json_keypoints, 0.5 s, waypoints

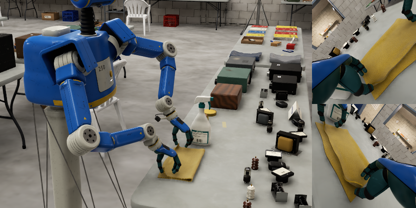R 444 -53 775, 0 0 -100, 90 44 0, 38, tips 15 20 125, 21 73 125, 4 73 126. L 435 222 781, -1 1 -100, -100 9 1, 39, tips 15 -20 124, 21 -74 125, 4 -73 125. Base. Camera 909 -1641 1670, -29 90 -33, 95 31 0
{"right": {"points": [444.1, -53.1, 894.6, 417.8, -66.3, 774.7, 470.2, -40.6, 774.5], "thumb": [15.0, 20.0, 124.6], "index": [21.0, 73.5, 125.4], "middle": [3.6, 73.3, 125.8]}, "left": {"points": [436.2, 221.5, 901.1, 405.7, 224.8, 781.4, 464.0, 219.6, 780.8], "thumb": [14.9, -20.1, 124.1], "index": [20.9, -73.8, 125.2], "middle": [4.2, -73.4, 125.3]}, "base": [0.0, 0.0, 0.000]}

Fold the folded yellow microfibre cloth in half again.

{"right": {"points": [466.5, -60.3, 945.5, 447.6, -77.4, 824.5, 488.2, -33.7, 826.7], "thumb": [15.1, 18.9, 124.6], "index": [20.9, 74.3, 125.5], "middle": [3.7, 73.9, 125.8]}, "left": {"points": [432.8, 131.1, 950.5, 404.0, 150.8, 831.9, 455.8, 120.9, 829.4], "thumb": [15.1, -18.9, 124.1], "index": [20.9, -74.4, 125.1], "middle": [4.2, -73.2, 125.3]}, "base": [-0.1, 0.1, 0.000]}
